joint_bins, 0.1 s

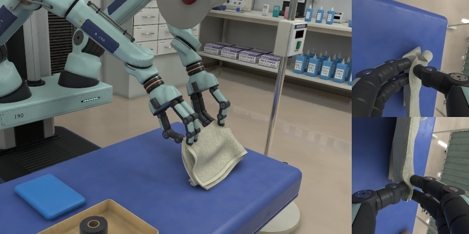R joints -17 53 9 89 -104 35 80, 795 39 126, 69 10 -72, 71 10 70, 0, tips 0 -14 175, 15 8 176, -15 9 178. L joints 0 40 8 93 -75 37 -129, 770 217 125, 51 7 -86, 85 12 51, 2, tips 0 16 174, 15 -7 176, -15 -8 176. Torso joints 153. Camera 1395 -731 569, -60 71 -36, 74 66 7

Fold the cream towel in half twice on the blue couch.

130 122 131 139 125 131 132 0 128 128 128 128 128 128 128 128 128 126 124 128 137 128 128 133 0 128 128 128 128 128 128 128 128 128 128
